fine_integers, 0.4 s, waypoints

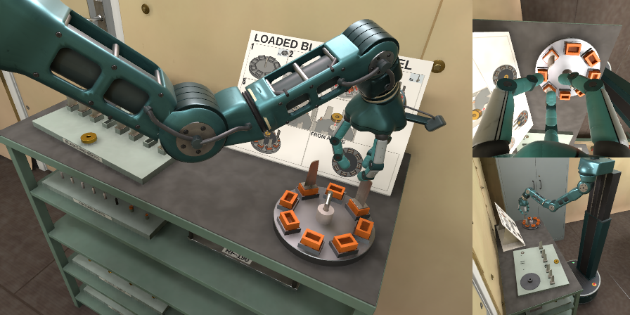R 400 -477 132, 0 0 -100, -77 63 1, 30, tips 0 -24 153, 20 11 152, -20 12 152. Base. Camera -165 -396 523, 77 22 -59, 30 -95 4
40001,-47723,13159,13442,-28366,-73,3004,0,-2382,15274,1964,1134,15208,-2032,1173,15238,0,0,0

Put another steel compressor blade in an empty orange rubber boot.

43335,-32019,16171,18703,-25304,-27,3034,0,-2370,15283,1967,1101,15163,-1968,1163,15249,-1,2,-1
